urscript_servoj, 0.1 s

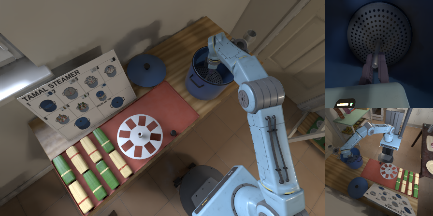R joints 22 60 -14 58 -22 80 -88, 623 -338 960, -17 -12 -98, -58 82 0, 12. Torso joints 580. Base. Camera 457 237 1655, 23 -30 -93, -65 -76 8
servoj([0.3814, 1.0526, -0.2425, 1.0102, -0.3802, 1.4021, -1.5342])
rq_move(212)
set_torso([0.580])
set_base([0.000, 0.000, 0.0000])

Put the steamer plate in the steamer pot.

servoj([0.3829, 1.0522, -0.2418, 1.0111, -0.3802, 1.4031, -1.5368])
rq_move(165)
